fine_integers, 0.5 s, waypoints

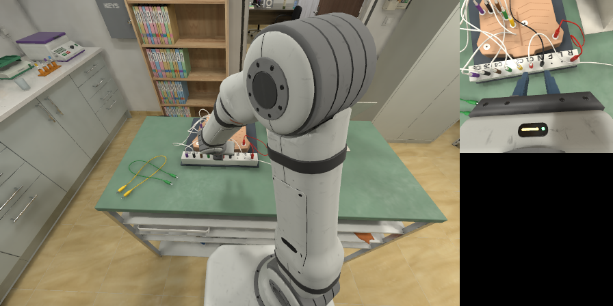R 506 176 139, 55 -14 -82, -14 -99 7, 32. Base. Head 0 48. Camera 1 150 690, 67 0 -74, 0 -100 0
50588,17575,13872,28911,-1641,8931,3249,0,0,0,-14,8378

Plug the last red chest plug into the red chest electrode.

49929,7974,13947,25545,3333,5335,3249,19,1,2,-17,8377
